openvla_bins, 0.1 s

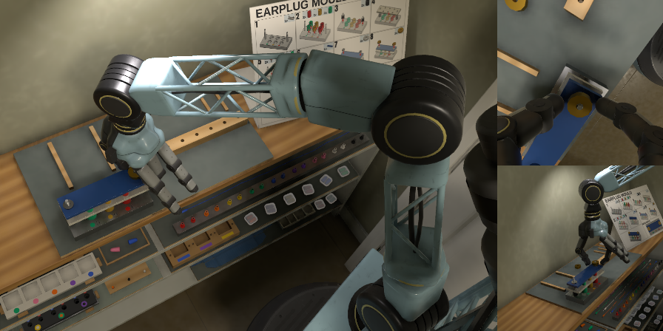R -237 9 1121, -12 49 86, 84 51 -17, 37, tips 0 -31 176, 30 123 159, 0 29 178, -30 125 157. Camera 1108, 12 -49 -86

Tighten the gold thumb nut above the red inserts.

128 128 128 128 128 128 48 128 130 128 128 128 128 128 126 128 128 128 128
